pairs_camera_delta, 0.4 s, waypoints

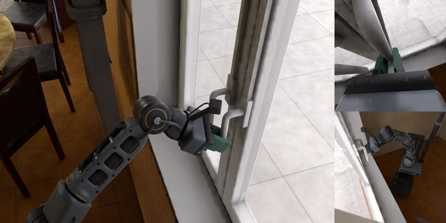R 128 70 823, 86 34 39, 4 70 -71, 16. Camera 2163, -1 -71 -70

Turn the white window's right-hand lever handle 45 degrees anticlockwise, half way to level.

position x=+2 y=+4 z=-7 rotation rx=-7.5 ry=+1.5 rz=-2.3 grip=-15
